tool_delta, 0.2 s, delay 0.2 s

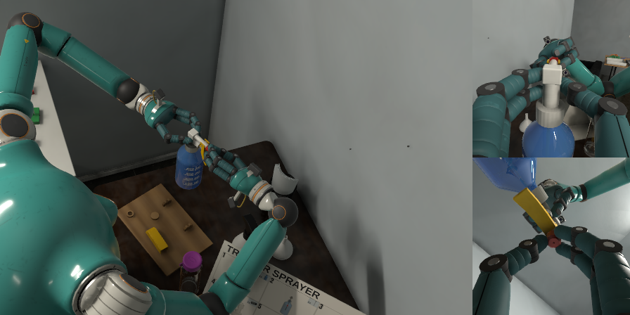R 84 1232 867, -72 0 69, -59 -53 -61, 7, tips 0 -12 145, 12 12 146, -12 12 147. L 28 1244 918, 75 -9 -65, -65 0 -76, 13, tips 0 15 145, 12 -15 146, -12 -14 146. Base. Camera 2300, 9 82 57, 99 -11 0

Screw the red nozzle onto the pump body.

R502501500501500597493t500508497i500494498m500493498 L501500500500500500487t500472485i500527486m500522489 B500500500
